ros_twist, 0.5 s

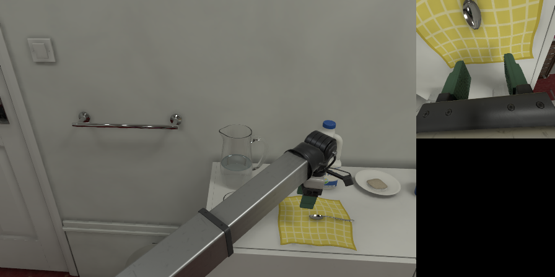R 702 -707 95, 0 9 -100, -100 1 0, 53. Camera -112 -496 759, 86 9 -50, 9 -100 -2

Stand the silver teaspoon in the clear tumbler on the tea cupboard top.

twist: {linear: {x: 0.019, y: -0.185, z: -0.081}, angular: {x: 0.09, y: 0.00, z: 0.00}}
gripper: {position: 0.036}
